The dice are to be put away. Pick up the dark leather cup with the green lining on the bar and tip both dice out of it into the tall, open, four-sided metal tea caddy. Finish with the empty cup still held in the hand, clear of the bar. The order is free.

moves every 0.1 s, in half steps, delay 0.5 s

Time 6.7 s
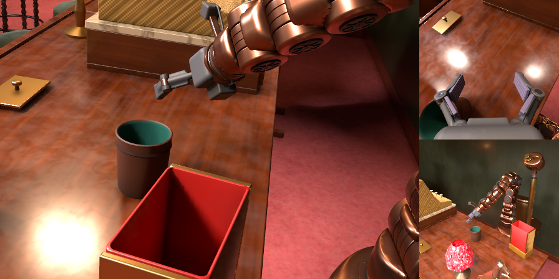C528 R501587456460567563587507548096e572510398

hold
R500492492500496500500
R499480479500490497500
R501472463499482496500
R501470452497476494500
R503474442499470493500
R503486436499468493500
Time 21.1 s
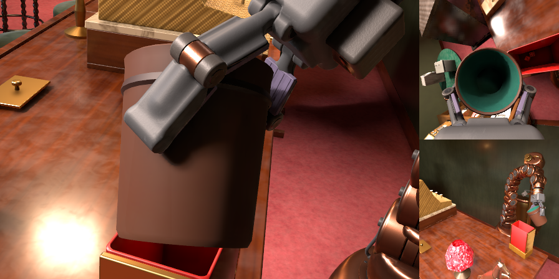C528 R501536316442578477544554572082e576494375

hold
hold
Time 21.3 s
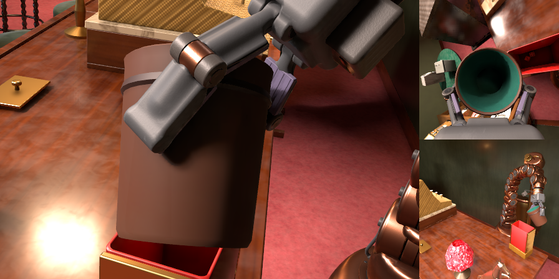C528 R501536316442578477544554572082e576494375

done
